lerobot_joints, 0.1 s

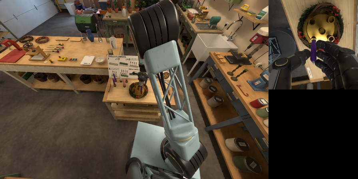R joints -49 37 -27 114 28 36 10, 591 277 214, 0 0 -100, 99 -10 0, 14, tips 0 -19 176, 30 15 178, 0 18 179, -30 16 178. Torso joints 705. Camera 9 220 965, 55 13 -83, 23 -97 0
{"j1.pos": -49.2, "j2.pos": 36.8, "j3.pos": -27.1, "j4.pos": 113.6, "j5.pos": 27.6, "j6.pos": 35.9, "j7.pos": 9.7, "grip.pos": 9, "thumb_x.pos": 0.0, "thumb_y.pos": -18.9, "thumb_z.pos": 175.9, "index_x.pos": 30.3, "index_y.pos": 15.1, "index_z.pos": 177.5, "middle_x.pos": 0.0, "middle_y.pos": 17.9, "middle_z.pos": 178.7, "ring_x.pos": -30.3, "ring_y.pos": 16.0, "ring_z.pos": 177.6, "t1.pos": 705.4}

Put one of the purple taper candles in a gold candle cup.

{"j1.pos": -48.8, "j2.pos": 37.4, "j3.pos": -26.6, "j4.pos": 113.7, "j5.pos": 27.9, "j6.pos": 35.3, "j7.pos": 9.5, "grip.pos": 0, "thumb_x.pos": 0.0, "thumb_y.pos": -17.7, "thumb_z.pos": 175.1, "index_x.pos": 30.3, "index_y.pos": 14.8, "index_z.pos": 177.5, "middle_x.pos": 0.0, "middle_y.pos": 14.8, "middle_z.pos": 177.5, "ring_x.pos": -30.3, "ring_y.pos": 16.1, "ring_z.pos": 177.6, "t1.pos": 705.4}
